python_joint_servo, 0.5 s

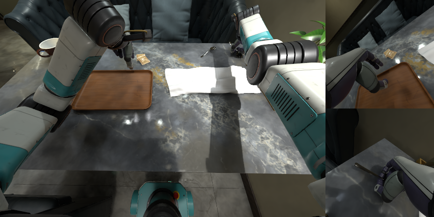R joints 83 14 -10 22 -14 -72 78, 792 -416 -3, 21 11 -97, 19 -98 -7, 0, tips 18 40 103, 21 51 102, 7 33 72, -8 29 66, -17 31 59. L joints 59 30 -38 129 22 -115 56, 541 131 116, 14 3 -99, -98 -17 -14, 40, tips 15 -20 122, 24 -75 123, 6 -75 123, -9 -31 78, -18 -33 71. Torso joints 224. Camera 165 1 373, 53 1 -85, 2 -100 0
right.servo_j([1.444, 0.249, -0.177, 0.378, -0.247, -1.249, 1.368])
right.gripper.move(0.000)
right.move_thumb(0.018, 0.040, 0.103)
right.move_index(0.021, 0.051, 0.102)
right.move_middle(0.007, 0.033, 0.072)
right.move_ring(-0.008, 0.029, 0.066)
right.move_little(-0.017, 0.031, 0.059)
left.servo_j([1.030, 0.528, -0.663, 2.254, 0.392, -2.011, 0.979])
left.gripper.move(0.040)
left.move_thumb(0.015, -0.020, 0.122)
left.move_index(0.024, -0.075, 0.123)
left.move_middle(0.006, -0.075, 0.123)
left.move_ring(-0.009, -0.031, 0.078)
left.move_little(-0.018, -0.033, 0.071)
torso.move(0.224)

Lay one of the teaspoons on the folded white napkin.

right.servo_j([1.418, 0.258, -0.171, 0.431, -0.242, -1.274, 1.360])
right.gripper.move(0.001)
right.move_thumb(0.018, 0.043, 0.102)
right.move_index(0.021, 0.049, 0.100)
right.move_ring(-0.009, 0.030, 0.065)
right.move_little(-0.017, 0.031, 0.060)
left.servo_j([1.031, 0.527, -0.665, 2.256, 0.391, -2.013, 0.979])
left.gripper.move(0.041)
left.move_thumb(0.015, -0.019, 0.122)
